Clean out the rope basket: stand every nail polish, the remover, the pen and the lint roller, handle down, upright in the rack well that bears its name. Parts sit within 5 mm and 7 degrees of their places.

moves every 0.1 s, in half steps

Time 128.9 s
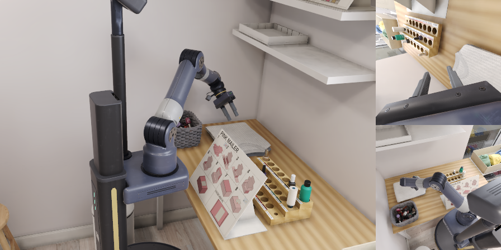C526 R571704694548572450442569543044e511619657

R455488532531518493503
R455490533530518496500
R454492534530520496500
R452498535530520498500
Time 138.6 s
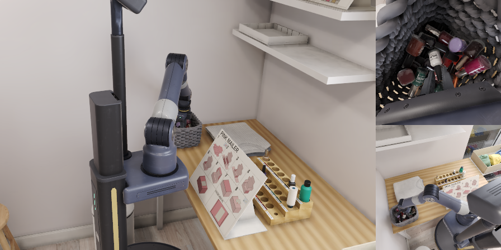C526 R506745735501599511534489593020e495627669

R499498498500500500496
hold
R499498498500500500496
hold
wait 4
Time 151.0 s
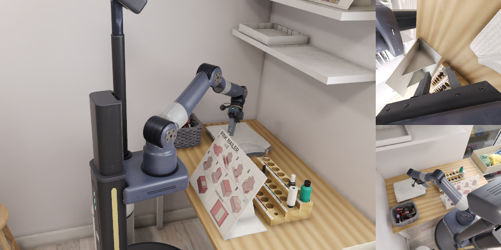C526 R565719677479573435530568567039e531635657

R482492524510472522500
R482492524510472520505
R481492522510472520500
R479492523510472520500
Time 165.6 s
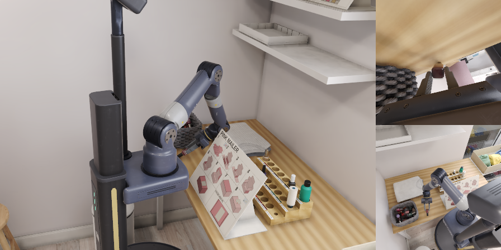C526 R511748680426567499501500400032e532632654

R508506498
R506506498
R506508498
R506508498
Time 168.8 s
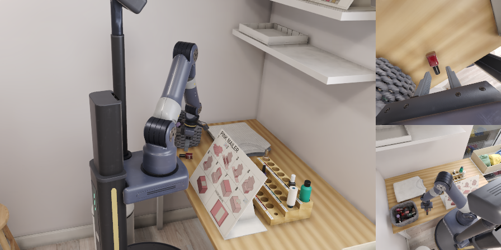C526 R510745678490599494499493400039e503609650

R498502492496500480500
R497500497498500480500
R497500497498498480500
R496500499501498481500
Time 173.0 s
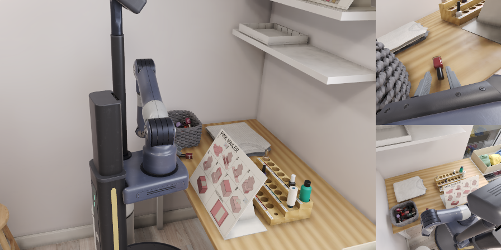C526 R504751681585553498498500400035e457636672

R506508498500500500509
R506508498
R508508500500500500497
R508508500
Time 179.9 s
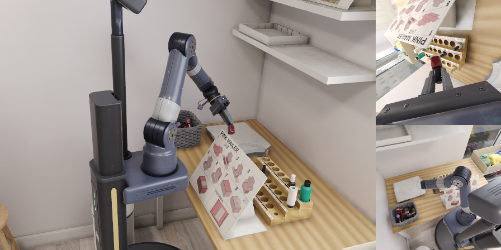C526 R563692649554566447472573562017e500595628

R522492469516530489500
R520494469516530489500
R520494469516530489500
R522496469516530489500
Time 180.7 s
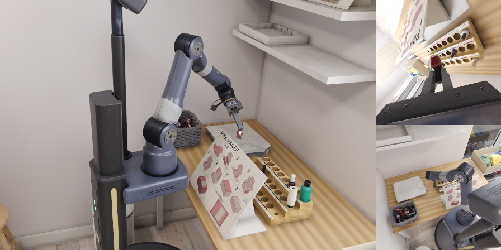C526 R573692636538571441518557580017e507595623

R520508469511532488500
R520510469511532488500
R522512469511532488500
R522514469512532490500
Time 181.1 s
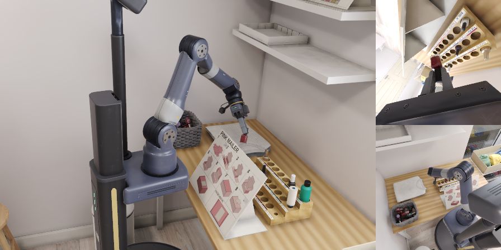C526 R577695629529574439542547577017e512596622

R524518466509532489500
R524520466509532489500
R522522467509534489500
R522522467509534489500
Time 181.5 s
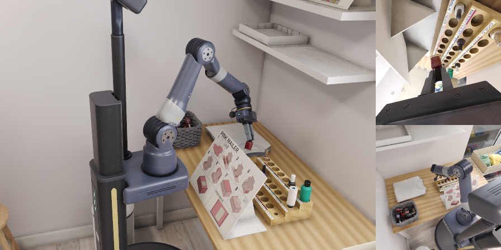C526 R583699622519576438565538566017e518599622

R521524465507534490500
R521524465507534490500
R521524463507534490500
R520524461507534488500
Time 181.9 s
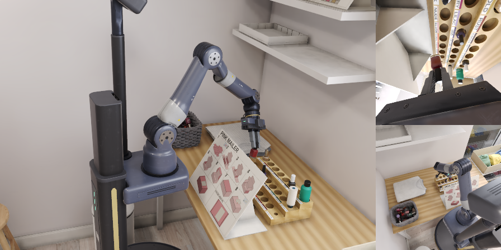C526 R588705615509579439583528549017e526602620

R518524462507534488500
R516524462505532488500
R516524462506532490500
R516524460506534490500
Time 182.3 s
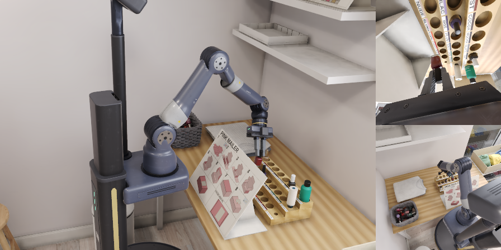C526 R592711606500581441594519527017e533606617

R515522458505536488500
R513524457503534489500
R511524459503534489500
R511526457503534489500
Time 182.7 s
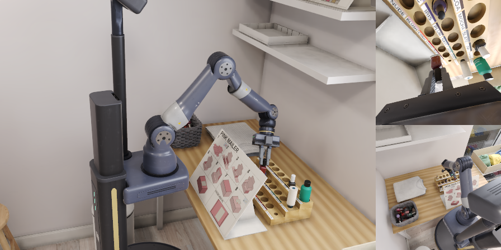C526 R595716597491583444599511501017e540610612

R511526457503534489500
R508526456501534489500
R507526459502532491500
R506528461502530491500
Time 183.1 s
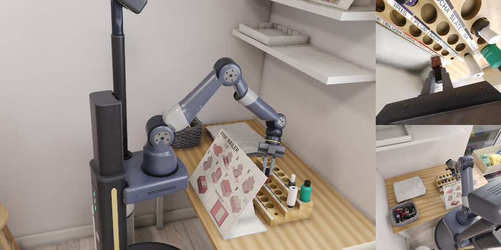C526 R597722589485584448598504478017e545614607

R503530468500524492500
R502534477500518494500
R501538487501510496500
R498540494499504498500
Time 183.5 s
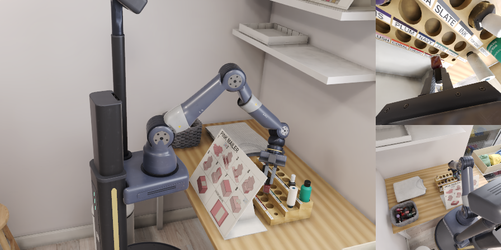C526 R597731584481585451593500464017e550619604

R497538497500502500500
R498530499
R498518499
hold
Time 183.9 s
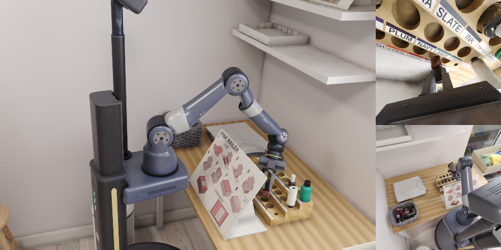C526 R597737584481585451593500464017e553623604

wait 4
R496498501
hold
hold
hold
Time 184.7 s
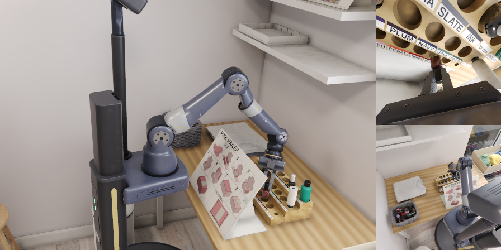C526 R597736584481585451593500464017e553623604

R499502498
R499506498
hold
hold
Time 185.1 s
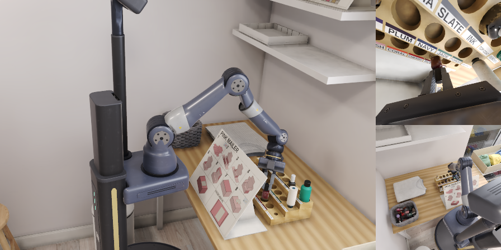C526 R597737584481585451593500464017e554623604

hold
R498500501
R498502499
R498504499
R498506499
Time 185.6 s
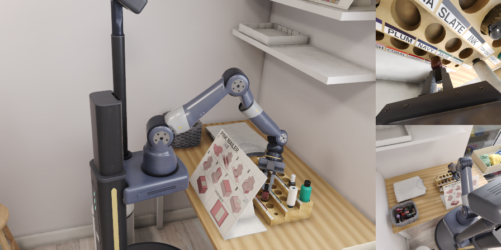C526 R597738584481585451593500464017e554623604

R498508499
R498508499
R498508499
R498508501
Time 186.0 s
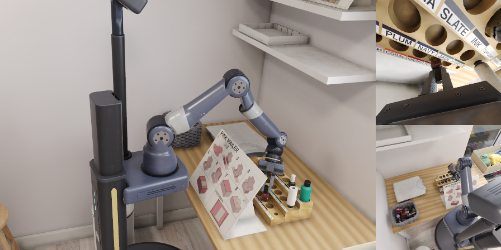C526 R597740583481585451593500464017e555625604

R498510501
R498508501
R498508499
R499508498
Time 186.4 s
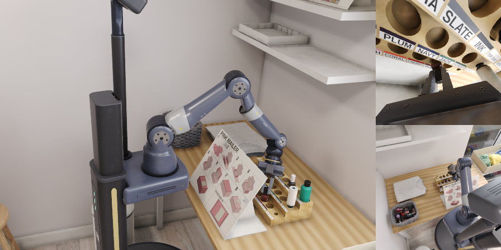C526 R597743584481585451593500464017e556626605

R499510498
R498510501
R498508501
R498508499
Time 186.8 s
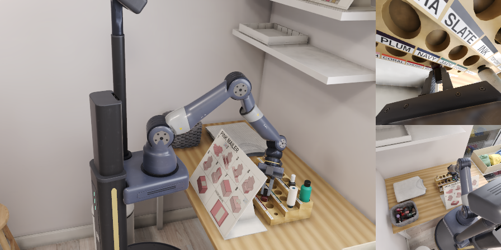C526 R597744584481585451593500464017e557628605

R498498499
hold
hold
hold
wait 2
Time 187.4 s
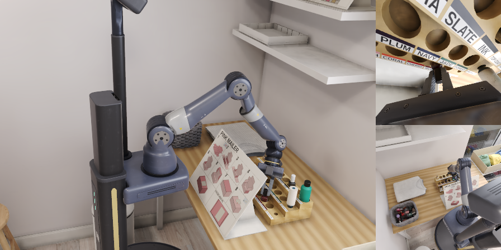C526 R596744583481585451593500464017e557627605

R500498500500500500514
R500498500500500500509
hold
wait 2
R500494500
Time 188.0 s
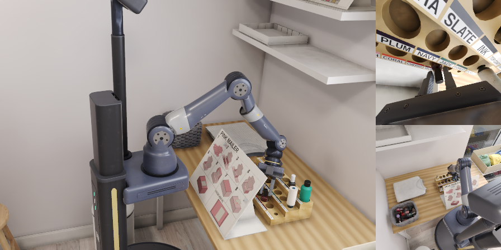C526 R597744584481585451593500464026e557627605

R500488500
R501480504
R502470506
R502460508
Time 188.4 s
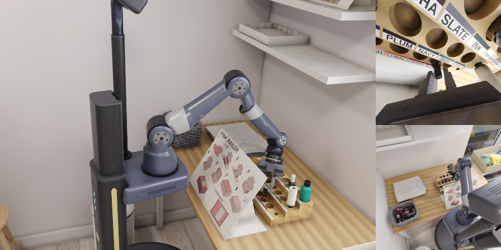C526 R597740584481585451593500464026e555625605

R502452508
R502446506
R499450504
R499464504
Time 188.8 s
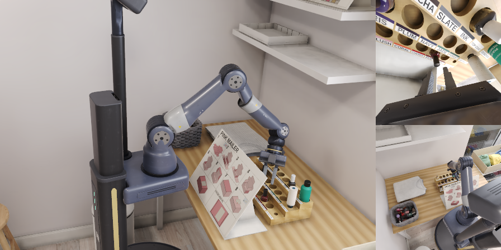C526 R598730586481585451593500464026e550619605

R501478502
R500490500
hold
hold
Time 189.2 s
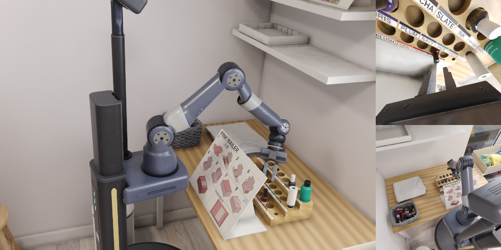C526 R598727586481585451593500464026e549618605

R499498502501496502500
R501496510501492504500
R502494520504486505500
R502492529506478507504
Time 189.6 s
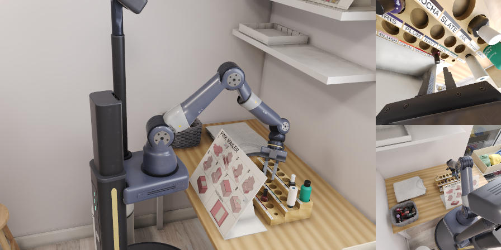C526 R598726589481585451595503469026e549618606

R504490536507470509500
R504488543507466510500
R502488545507466510500
R502488543507466510500
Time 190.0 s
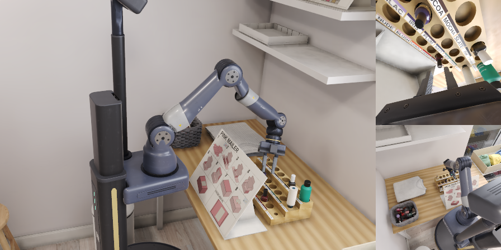C526 R599724598487587452599511494030e547616611

R500488544507466510500
R500488544507466510500
R498488544506466513500
R497488542505466511500
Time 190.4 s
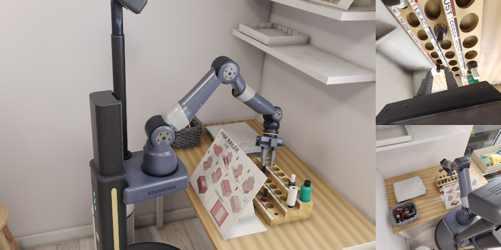C526 R600722608492588453596520520030e544615615

R497488542505466511500
R496488543505466511504
R496488543505466511500
R494488543505466511500
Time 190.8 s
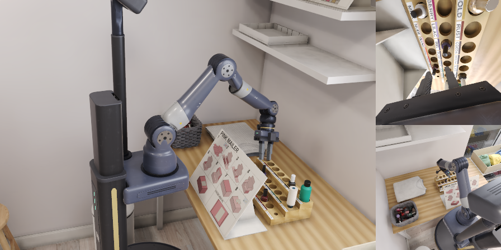C526 R599719618497589455585526545034e541613619

R493488541505466511500
R493488541505466509500
R493488541505466509500
R491488540503466510500
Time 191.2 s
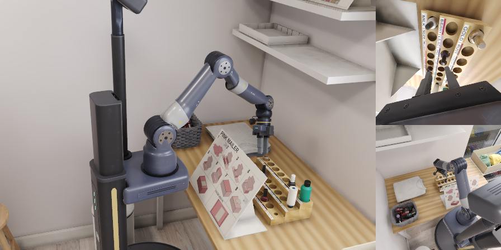C526 R598717627501591458568530567034e538612622

R489488541503466510500
R489488543503464510500
R487488543503464510500
R487488541503466510504
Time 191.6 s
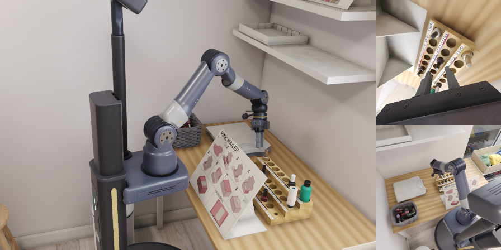C526 R596714637506591460545533583034e534610626

R486488539503466510500
R485486542503464510500
R484488540503464510500
R484488540501464510500
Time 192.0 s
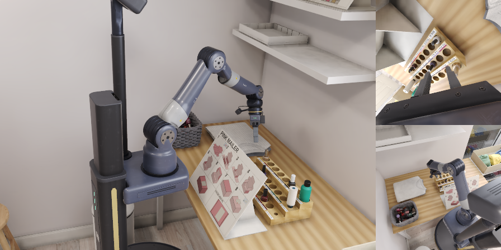C526 R593712646509593464518534592038e530609628

R484490540500466508500
R482490540502466508500
R482490538500466508500
R480492539500464508500
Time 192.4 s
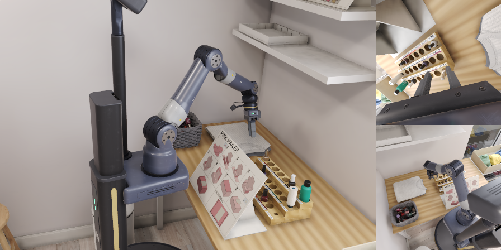C526 R589710656513593467491535593038e527608631

R480494539500464508500
R479494537500464508504
R477494538500464508500
R477496536500466508500
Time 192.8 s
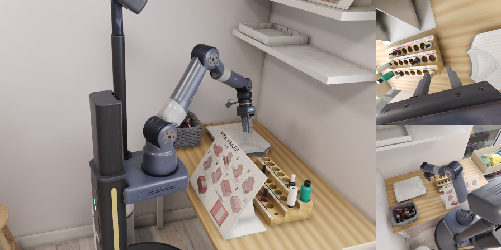C526 R585709665516594470463533587042e524607634

R477498536500466508500
R477498536498464509500
R475498536498464509500
R474498534500464506503
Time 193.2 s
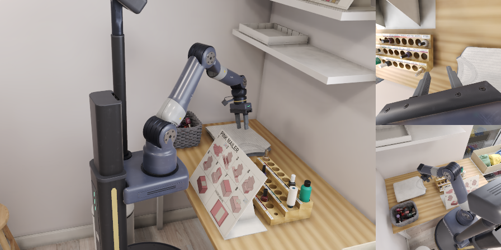C526 R580709673517595474439531573042e521607636

R473500535500464506500
R471500535498464507495
R473502535498466507500
R472502533498464507500
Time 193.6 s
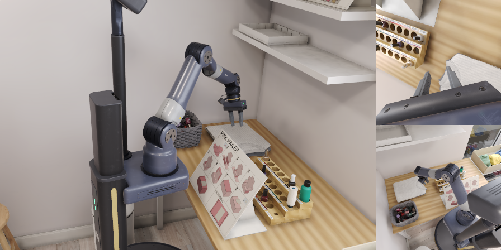C526 R573709681519596477420528553040e518607639

R471504531498464507500
R469504532498464507500
R469504532498464507500
R469506532498464507500
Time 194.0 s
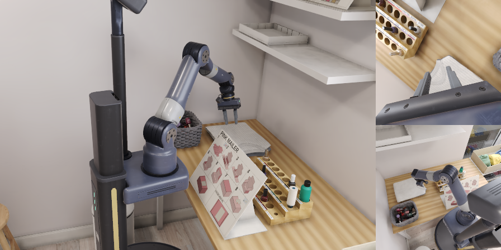C526 R567710689520596481407525528040e515607642

R469506530498464507500
R467506530498464507500
R466506528498466507500
R466508528498464507500
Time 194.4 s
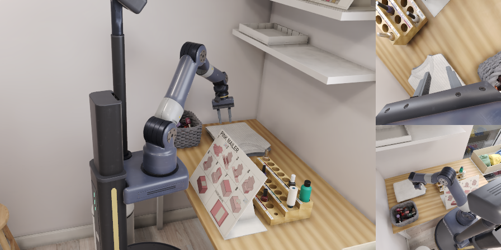C526 R560712696520597484402520502040e512608645

R466508528497464505500
R466508526497464505500
R464510527497464505500
R463510525497464505500
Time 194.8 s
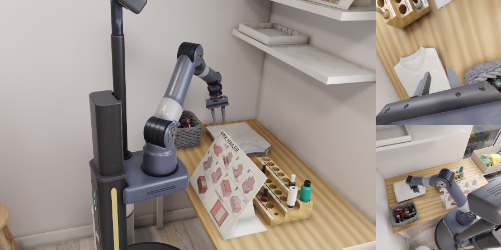C526 R552714702520597487405516474040e509609648

R462508526497464505500
R463506523498464507500
R463508523499464504500
R463508523499464504500
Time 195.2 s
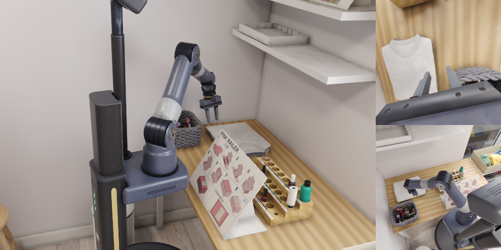C526 R545716707519598490413512452040e505610650

R460508522497464505500
R460508522497464505500
R460508522497464503500
R459508522497464503500
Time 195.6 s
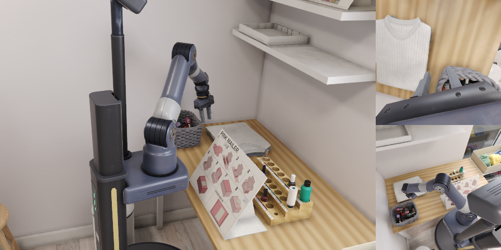C526 R536719713519598493432508427040e502611653

R458508520497464505500
R459508518499464504500
R459508518499464502500
R457508518497464503500
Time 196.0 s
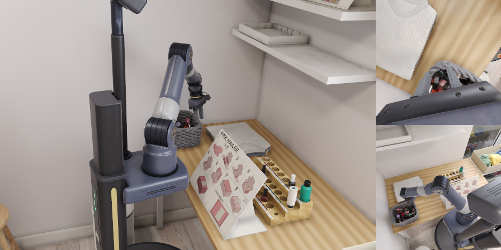C526 R526721718518598496455505411040e498612655

R459506516497464503500
R456508515499464502500
R458508514499464502500
R456508515497464503500
